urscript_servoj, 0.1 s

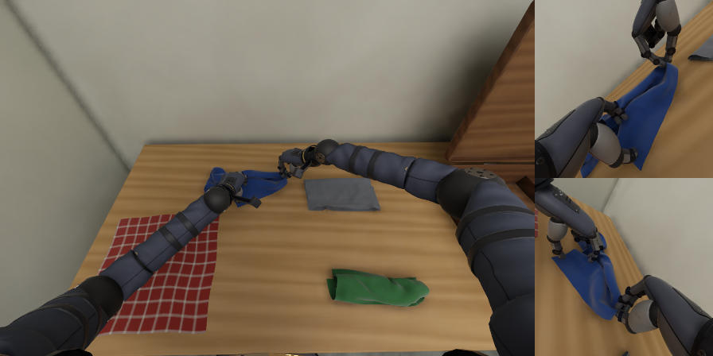R joints 69 27 -94 69 79 -28 -2, 651 -69 68, 7 8 -99, 70 71 11, 0, tips 15 42 123, 24 53 125, 6 53 124, -10 43 56, -22 41 51. L joints 25 22 -46 91 -1 -51 45, 601 96 31, 27 -4 -96, -95 15 -27, 52, tips 15 -13 125, 23 -80 125, 6 -80 125, -10 -40 66, -22 -39 59. Torso joints 764. Base. Head 0 50. Camera 127 0 671, 64 0 -77, 0 -100 0
servoj([1.2118, 0.4768, -1.6457, 1.2040, 1.3759, -0.4853, -0.0388]) # right
rq_move(255) # right
set_thumb([0.015, 0.042, 0.123]) # right
set_index([0.024, 0.053, 0.125]) # right
set_middle([0.006, 0.053, 0.124]) # right
set_ring([-0.010, 0.043, 0.056]) # right
set_little([-0.022, 0.041, 0.051]) # right
servoj([0.4421, 0.3884, -0.8072, 1.5823, -0.0145, -0.8898, 0.7788]) # left
rq_move(117) # left
set_thumb([0.015, -0.013, 0.125]) # left
set_index([0.023, -0.080, 0.125]) # left
set_middle([0.006, -0.080, 0.125]) # left
set_ring([-0.010, -0.040, 0.066]) # left
set_little([-0.022, -0.039, 0.059]) # left
set_torso([0.764])
set_base([0.000, 0.000, 0.0000])
set_head([0.0004, 0.8724])

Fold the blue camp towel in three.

servoj([1.2100, 0.4852, -1.6482, 1.2208, 1.3644, -0.4834, -0.0282]) # right
set_thumb([0.017, 0.049, 0.120]) # right
set_index([0.023, 0.049, 0.124]) # right
set_middle([0.006, 0.050, 0.122]) # right
set_ring([-0.010, 0.043, 0.057]) # right
set_little([-0.022, 0.041, 0.052]) # right
servoj([0.4203, 0.3863, -0.8066, 1.5790, -0.0425, -0.8729, 0.7908]) # left
set_index([0.023, -0.081, 0.125]) # left
set_middle([0.006, -0.081, 0.125]) # left
set_ring([-0.010, -0.041, 0.067]) # left
set_little([-0.021, -0.039, 0.059]) # left
set_base([0.000, 0.000, 0.0002])
set_head([0.0004, 0.8752])
